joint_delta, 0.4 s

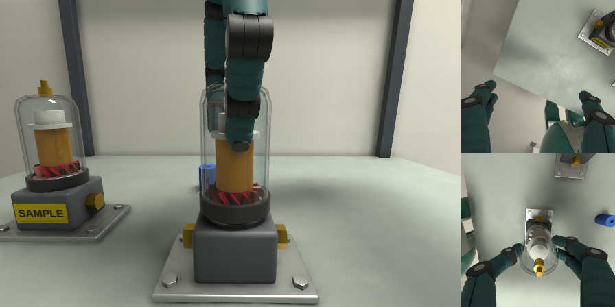R joints 113 63 -61 133 -72 95 -66, 341 -109 125, 1 0 -100, 95 -30 1, 45, tips 0 -32 145, 12 30 146, -12 32 146. L joints 120 88 -72 132 -65 92 -18, 361 222 153, 0 0 -100, 0 -100 0, 126, tips 0 75 145, 12 -74 147, -12 -74 147. Torso joints 406. Base. Head -24 12. Camera 184 -38 137, 89 -40 -21, -41 -91 0

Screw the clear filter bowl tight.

R534518456501509470967485t500525492i500481495m500479495 L500499500500499500501500 B500500500
